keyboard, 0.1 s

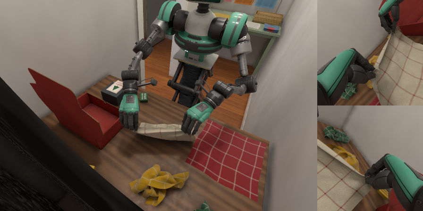R -81 536 412, 2 93 -37, 7 -37 -93, 0, tips 14 41 124, 22 53 126, 4 52 126, -13 47 122, -28 49 109. L 131 533 407, -29 93 -23, 74 37 56, 0, tips 14 -39 125, 22 -51 126, 4 -51 127, -12 -47 122, -28 -49 109. Base. Camera 694, 3 70 71, 100 -4 0

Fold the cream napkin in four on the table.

R> a1 f1 s5 k1 e1 L> a1 f2 s4
